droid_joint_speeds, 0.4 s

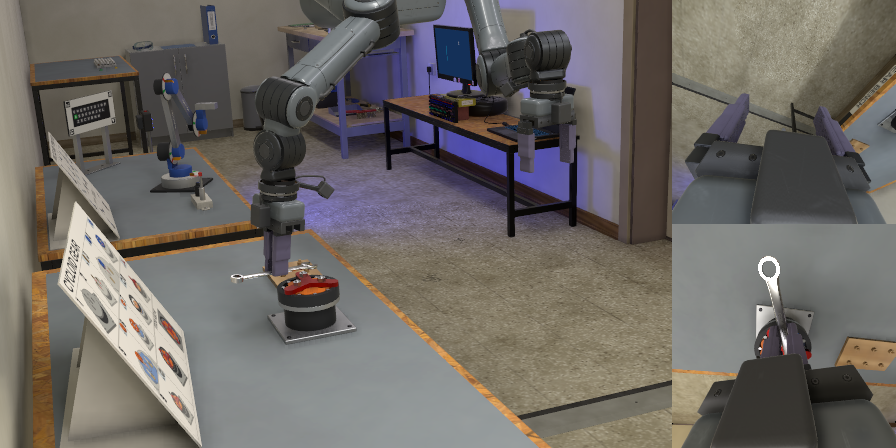R joints 73 -1 108 72 63 -7 -74, 435 -548 973, -4 -10 -99, -100 -6 4, 13. L joints 30 -12 -28 76 15 -109 16, 539 -4 1080, 0 0 -100, 0 -100 0, 94. Torso joints 634. Base. Camera 1768 -1245 1488, -82 50 -28, 54 84 -7

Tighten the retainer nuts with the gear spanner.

[-0.10, -0.17, -0.26, -0.33, -0.04, 0.18, -0.61, 1.00, 0.00, 0.00, 0.00, 0.00, 0.00, -0.01, 0.00, 0.00, -0.003, 0.000, 0.000, 0.000]
